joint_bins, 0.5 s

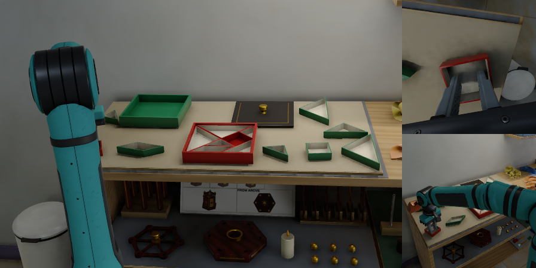R joints -38 3 110 0 67 1, 534 366 836, 0 0 -100, -61 80 0, 26. Camera -607 -612 1556, 80 42 -43, 43 -90 -6

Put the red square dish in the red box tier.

128 128 128 128 128 128 108
